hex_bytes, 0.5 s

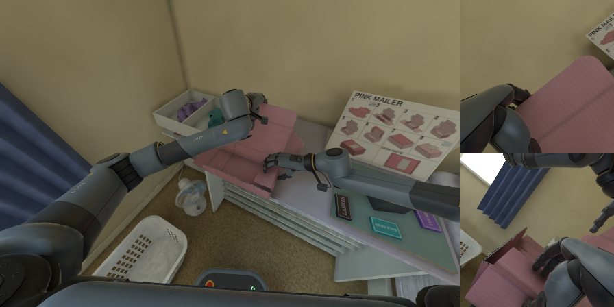R 176 520 359, -31 94 14, -85 -34 41, 47, tips 17 15 123, 26 78 124, 6 79 125, -15 79 121. L 107 358 530, 20 91 37, -42 42 -80, 96, tips 17 13 122, 29 -107 123, 6 -108 124, -18 -107 121. Base. Head 3 48. Camera 1362, 0 74 67, 100 0 0

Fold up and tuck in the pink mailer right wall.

8008008008008008008878008008008008008008008047F48008008007DA9307598097F47E80008008008008038147FD8008008008008008008018007FE800800
